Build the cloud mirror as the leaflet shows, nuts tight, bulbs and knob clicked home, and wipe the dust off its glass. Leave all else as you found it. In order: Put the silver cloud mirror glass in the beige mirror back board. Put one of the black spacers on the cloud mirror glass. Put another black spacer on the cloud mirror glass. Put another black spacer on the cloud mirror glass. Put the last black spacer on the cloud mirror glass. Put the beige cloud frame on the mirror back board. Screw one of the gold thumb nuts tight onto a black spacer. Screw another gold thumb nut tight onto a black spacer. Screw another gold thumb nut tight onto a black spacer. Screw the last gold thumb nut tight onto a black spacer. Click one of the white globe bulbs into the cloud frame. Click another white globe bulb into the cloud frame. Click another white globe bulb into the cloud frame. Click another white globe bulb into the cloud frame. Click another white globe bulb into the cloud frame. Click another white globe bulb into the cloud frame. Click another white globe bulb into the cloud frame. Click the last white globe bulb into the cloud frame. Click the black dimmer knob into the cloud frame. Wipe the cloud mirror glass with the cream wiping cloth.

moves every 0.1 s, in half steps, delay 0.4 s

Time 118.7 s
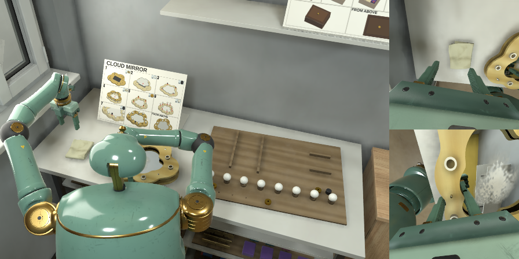C540 R443786508500600501520499598046e513746514 L371761557501600500591499460070e352711487

R500502500
R500502500502500498500
hold
hold
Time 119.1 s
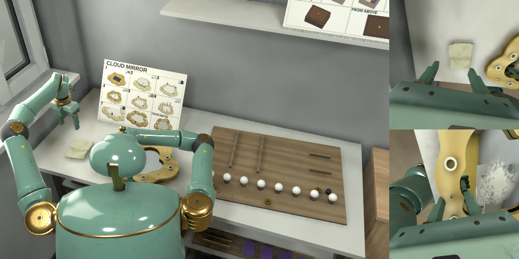C540 R443786508500600500521500598046e514746514 L371761557501600500591499460070e352711487

hold
hold
hold
R500500498500500500517
hold
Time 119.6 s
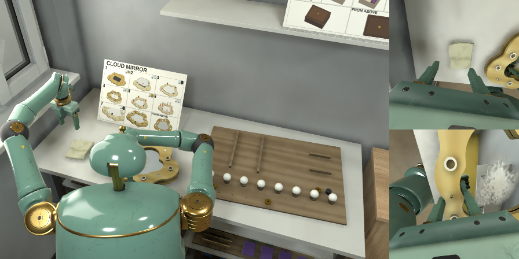C540 R443787508500600501521499598046e513746514 L371761557501600500591499460070e352711487

hold
hold
hold
hold
R500496500
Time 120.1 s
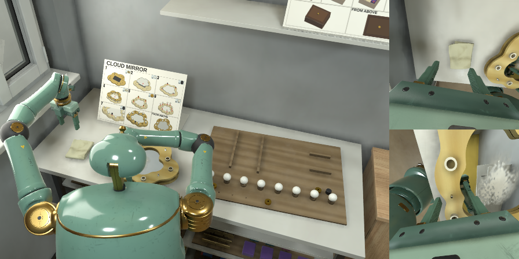C540 R443787508500600501521499598062e513746514 L371761557501600500591499460070e352711487

R500490500
R500480498
R500470498
R502462498
R504454498
R524458496500494500496
R560470494500484498500
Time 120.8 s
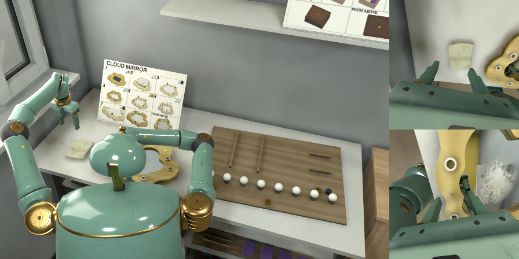C540 R443785508500600501521499598063e513745514 L371761557501600500591499460070e352711487

R586484492500474500497
R598494491500470500500e597500477
R601498489498468498496
R603498489498468498500
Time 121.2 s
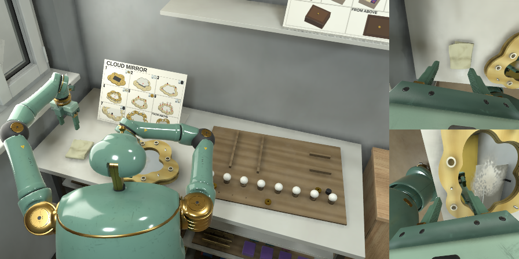C540 R445776507500600501519499598058e515739513 L371761557501600500591499460070e352711487

R603498489500470500497
R603500489500470498500
R601500489498468498496
R599500489498468498500
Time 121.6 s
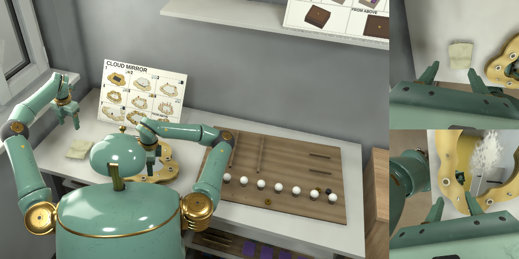C540 R465774506500600501497499600051e535737508 L371761557501600500591499460070e352711487

R599502489500468498496
R602500491500468498500
R586512492498474498500
R558532494498482498500
